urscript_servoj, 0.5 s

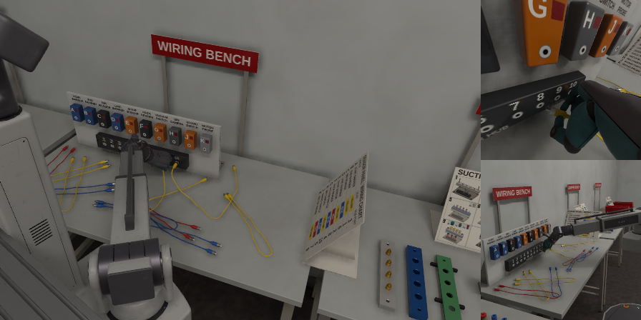R joints -50 82 174 -41 -61 110, 612 515 59, 26 35 -90, 80 -59 0, 0, tips 18 35 104, 19 60 104, 7 34 79, -8 30 71, -17 31 63. Torso joints 680. Base. Camera -271 -493 1047, 68 45 -58, 59 -81 6
servoj([-0.8771, 1.4225, 0.174, -0.7240, -1.0608, 1.9163])
rq_move(255)
set_thumb([0.018, 0.035, 0.104])
set_index([0.019, 0.060, 0.104])
set_middle([0.007, 0.034, 0.079])
set_ring([-0.008, 0.030, 0.071])
set_little([-0.017, 0.031, 0.063])
set_torso([0.680])
set_base([0.000, 0.000, 0.0000])

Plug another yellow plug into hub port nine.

servoj([-0.9552, 1.4583, 0.184, -0.7884, -1.3715, 2.2225])
rq_move(254)
set_thumb([0.018, 0.041, 0.100])
set_index([0.020, 0.052, 0.100])
set_middle([0.007, 0.032, 0.073])
set_ring([-0.008, 0.029, 0.066])
set_little([-0.016, 0.031, 0.060])
set_base([0.000, 0.000, -0.0005])
